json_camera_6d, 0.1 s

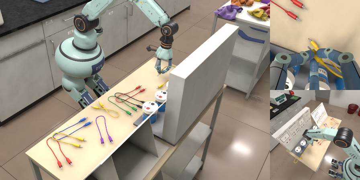R 145 -109 1578, -13 81 57, 71 -32 63, 8, tips 0 -10 143, 12 5 144, -12 5 145. Base. Camera 984, 2 -79 -61
{"arm": {"position": [0.145, -0.109, 1.578], "rotation": [-0.692, -0.485, 0.535, 0.710, -0.321, 0.627], "gripper": 0.008, "thumb": [0.000, -0.010, 0.143], "index": [0.012, 0.005, 0.144], "middle": [-0.012, 0.005, 0.145]}, "base": [0.000, 0.000, 0.000]}

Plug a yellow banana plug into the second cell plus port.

{"arm": {"position": [0.154, -0.112, 1.570], "rotation": [-0.671, -0.507, 0.541, 0.741, -0.421, 0.523], "gripper": 0.000, "thumb": [0.000, -0.010, 0.143], "index": [0.006, 0.004, 0.142], "middle": [-0.006, 0.004, 0.142]}, "base": [0.000, 0.000, 0.000]}
